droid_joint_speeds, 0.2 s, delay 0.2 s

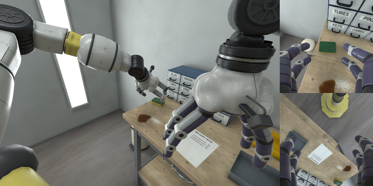R joints 114 16 -80 107 -63 99 162, 467 0 260, 0 0 -100, -38 92 0, 202, tips 29 -117 235, 29 116 235, -29 116 235, -29 -116 235. L joints -49 142 40 100 -98 39 -29, 915 366 121, 64 -6 -77, -8 -100 1, 119, tips 29 72 235, 29 -72 235, -29 -72 235, -29 72 235. Torso joints 581. Camera 149 46 573, 76 44 -48, 50 -87 0

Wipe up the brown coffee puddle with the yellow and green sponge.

[0.00, 0.00, 0.00, -0.01, 0.00, 0.00, -0.01, 0.00, 0.000, 0.000, 0.000, 0.000, 0.000, 0.000, 0.000, 0.000, 0.000, 0.000, 0.000, 0.000, -0.05, 0.01, 0.00, -0.04, -0.05, -0.06, -0.01, 0.41, 0.000, 0.000, 0.000, 0.000, 0.000, 0.000, 0.000, 0.000, 0.000, 0.000, 0.000, 0.000, 0.000]
